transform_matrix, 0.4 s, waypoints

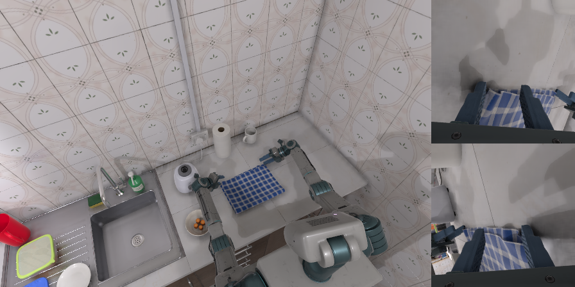R 747 -288 894, 26 80 -55, -17 -52 -84, 44. L 746 17 891, 26 -69 -67, 23 -63 74, 41. Camera -10 277 2236, 60 -20 -77, -41 -91 -8
right matrix: 0.951 -0.171 0.259 0.747 -0.310 -0.519 0.797 -0.288 -0.002 -0.838 -0.546 0.894; gripper: 0.044
left matrix: 0.938 0.234 0.256 0.746 0.346 -0.630 -0.695 0.017 -0.001 0.740 -0.672 0.891; gripper: 0.041

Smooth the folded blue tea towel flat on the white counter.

right matrix: 0.951 -0.170 0.259 0.748 -0.310 -0.517 0.798 -0.286 -0.002 -0.839 -0.545 0.897
left matrix: 0.939 0.232 0.255 0.748 0.345 -0.627 -0.699 0.013 -0.002 0.744 -0.668 0.893
